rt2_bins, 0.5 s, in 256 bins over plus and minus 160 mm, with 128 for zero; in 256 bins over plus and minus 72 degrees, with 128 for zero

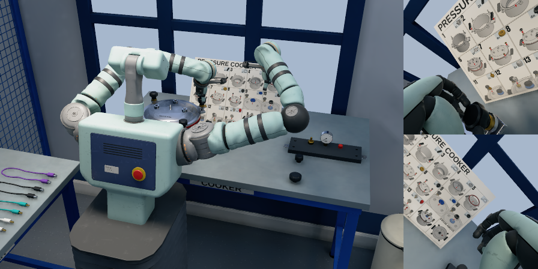R 474 -378 1141, 0 0 -100, 100 -5 0, 28, tips 13 11 90, 13 67 91, 5 36 62. L 508 -104 1032, 0 1 -100, -85 -52 0, 20, tips 13 -15 90, 14 -60 92, 5 -36 62. Base. Camera -1154 -606 1924, 82 25 -52, 28 -96 -1

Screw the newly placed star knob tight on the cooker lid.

0 128 128 128 128 128 128 167 128 128 128 128 128 128 128 128 128 129 127 127 127 129 55 243 128 124 127 129 132 127 128 128 124 128 128 128
